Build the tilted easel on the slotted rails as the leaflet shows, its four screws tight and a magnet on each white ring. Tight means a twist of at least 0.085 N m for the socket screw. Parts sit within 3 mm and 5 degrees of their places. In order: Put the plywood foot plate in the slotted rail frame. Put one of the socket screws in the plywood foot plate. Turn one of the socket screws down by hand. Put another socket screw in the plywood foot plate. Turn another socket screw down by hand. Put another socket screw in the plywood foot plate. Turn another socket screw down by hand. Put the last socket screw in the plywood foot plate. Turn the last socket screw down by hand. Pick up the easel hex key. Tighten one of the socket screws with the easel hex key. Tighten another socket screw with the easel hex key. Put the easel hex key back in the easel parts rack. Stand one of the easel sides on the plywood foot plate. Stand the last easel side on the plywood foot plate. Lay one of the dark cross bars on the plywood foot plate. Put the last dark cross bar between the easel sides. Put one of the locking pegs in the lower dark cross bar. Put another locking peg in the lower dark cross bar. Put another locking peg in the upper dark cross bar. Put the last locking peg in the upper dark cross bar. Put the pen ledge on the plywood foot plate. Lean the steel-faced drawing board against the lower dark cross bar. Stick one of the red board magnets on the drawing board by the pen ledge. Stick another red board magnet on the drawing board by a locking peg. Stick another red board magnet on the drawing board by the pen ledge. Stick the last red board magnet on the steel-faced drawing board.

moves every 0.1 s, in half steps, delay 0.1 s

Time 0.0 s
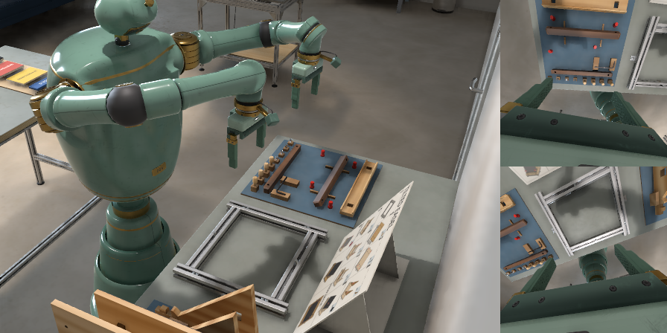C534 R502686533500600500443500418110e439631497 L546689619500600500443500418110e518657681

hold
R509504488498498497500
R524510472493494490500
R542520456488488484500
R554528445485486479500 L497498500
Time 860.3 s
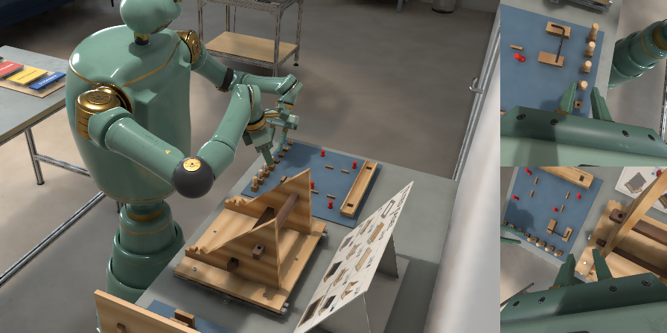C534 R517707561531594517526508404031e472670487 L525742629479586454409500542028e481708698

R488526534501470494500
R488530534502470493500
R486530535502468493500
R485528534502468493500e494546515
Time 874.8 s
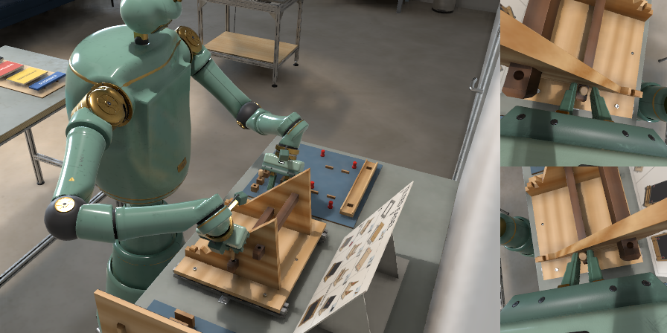C534 R494726490521587545591500457015e411675457 L522736550478586454409500542026e504712636

R500504500
R499504498
R497506500
R497506500
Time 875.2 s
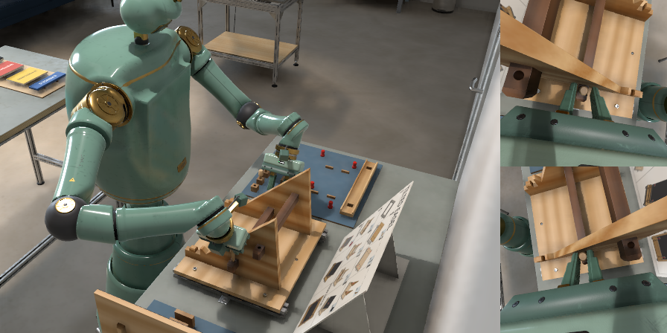C534 R495727490521587545591500458015e411676457 L522736550478586454409500542026e504712636

R497508500
R500500500500500500500
R498498501
hold
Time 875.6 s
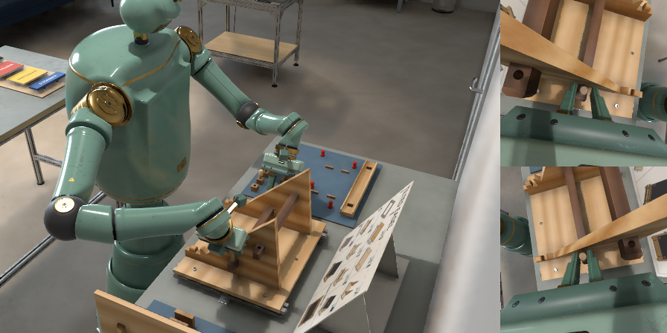C534 R494728490522587545590499457015e411676457 L522736550478586454409500542026e504712636

R498500501
hold
hold
hold
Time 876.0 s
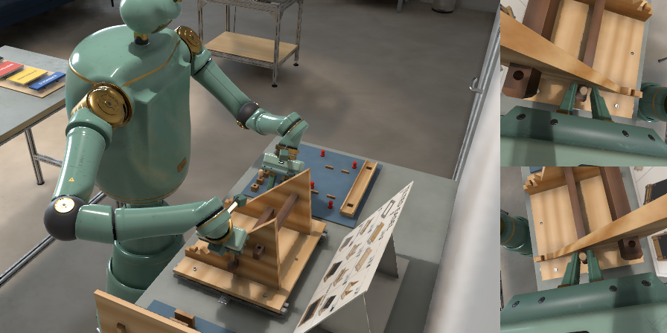C534 R494728490522587545590499457015e411676457 L522736550478586454409500542026e504712636

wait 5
R498498501
hold
R500498503
R502498503
R502500503
R501502502
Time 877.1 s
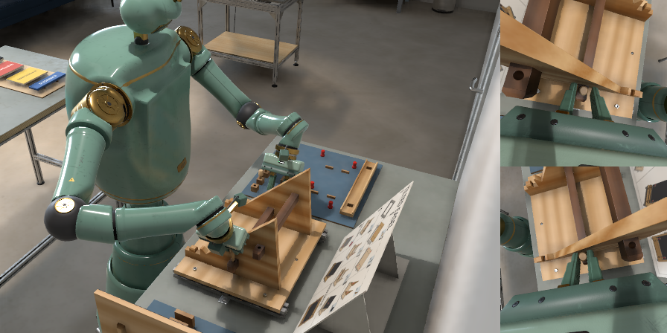C534 R494728491522587545591499457015e411676457 L522736550478586454409500542026e504712636

R500504503
R498506501
R498506501
R500506500
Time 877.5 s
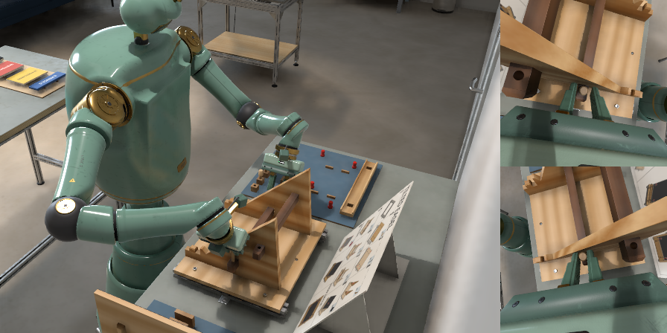C534 R495729491522587545590499457015e411676457 L522736550478586454409500542026e504712636

R500508500
R498510501
R498510501
R500510500
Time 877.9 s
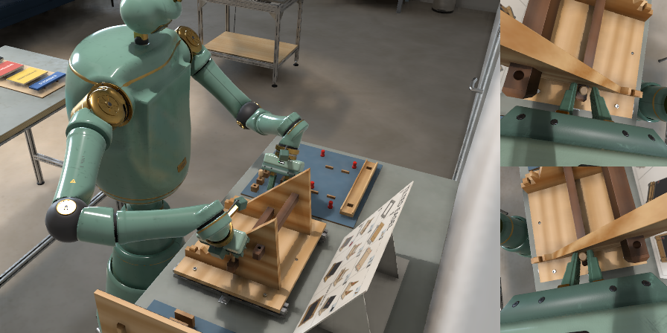C534 R494731491522587545590499457015e411677457 L522736550478586454409500542026e504712636

R500510500
R500512500
R500512500
R498510501
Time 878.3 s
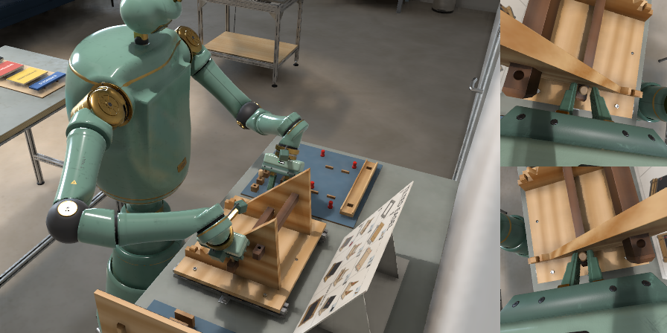C534 R495733491522587545590499457015e411678457 L522736550478586454409500542026e504712636

R498510501
R500510500
R500510500
R498510501
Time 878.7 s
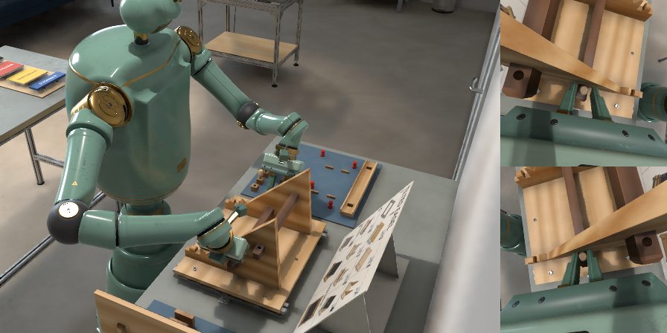C534 R495736491522587545591499458015e411679458 L522736550478586454409500542026e504712636

R498508501
R500498500
hold
hold
